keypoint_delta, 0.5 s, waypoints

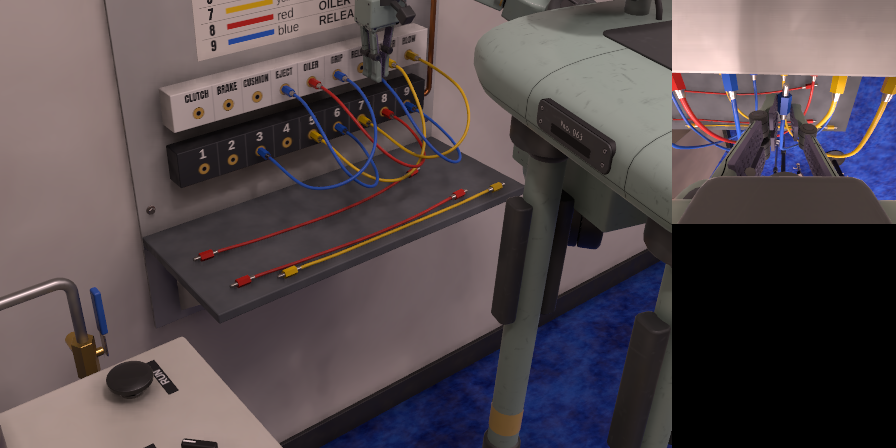R 76 588 1508, -2 100 3, 80 0 60, 15. Base. Camera 1637, 0 53 85, 100 1 0

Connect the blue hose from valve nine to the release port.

R490506513516500506492500490
